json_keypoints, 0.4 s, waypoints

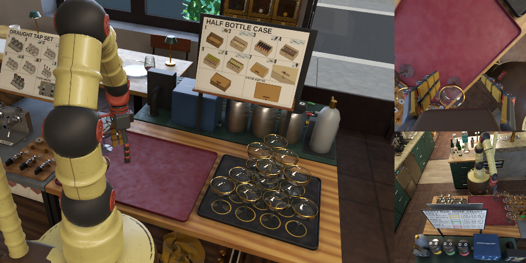R 445 90 168, 0 -2 -100, -78 -62 1, 110. Camera -522 -349 944, 83 14 -54, 21 -98 7
{"arm": {"points": [445.3, 91.9, 287.6, 495.9, 130.1, 166.8, 394.5, 49.0, 168.4]}}

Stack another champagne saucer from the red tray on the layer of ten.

{"arm": {"points": [414.6, 184.1, 261.6, 468.3, 219.5, 141.3, 360.5, 147.2, 141.9]}}
